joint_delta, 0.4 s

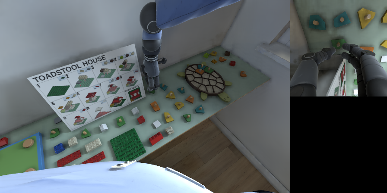R joints 112 9 -115 116 -62 11 -20, 592 94 60, 0 0 -100, -82 -57 0, 18, tips 0 -21 177, 15 20 178, -15 20 178. Torso joints 607. Base. Camera 127 14 612, 56 13 -82, 22 -97 0

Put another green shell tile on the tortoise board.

R498500498500501498494499t500500500i500499500m500500500
